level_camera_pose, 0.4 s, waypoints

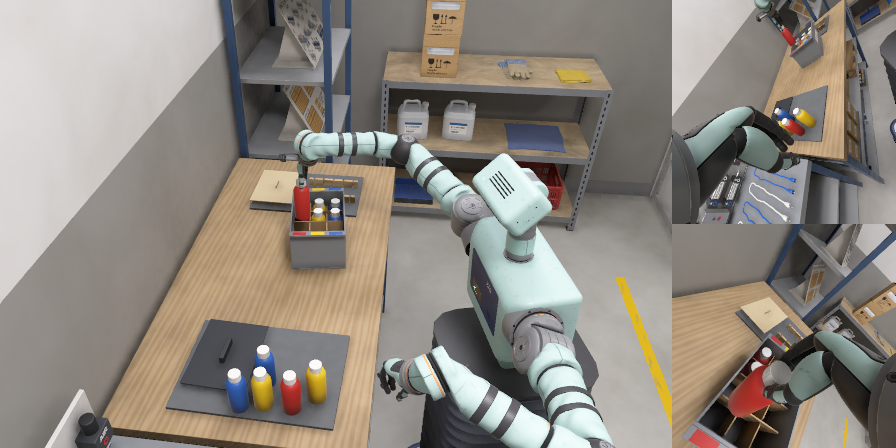R -122 1004 1575, -13 99 -8, 0 8 100, 25, tips 12 15 105, 17 53 106, 3 52 105. L 109 966 730, -5 100 3, 60 6 -80, 12, tips 12 -27 105, 17 -52 105, 4 -51 106. Base. Camera 1307, -1 60 80, 100 1 0
R469751644487599492500508600025t500500500i500500500m500500500 L527741433495600503560506420012t500500500i500500500m500500500 B500500500

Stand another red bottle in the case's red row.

R470751651486599493507508599010t502519496i500487496m500495498
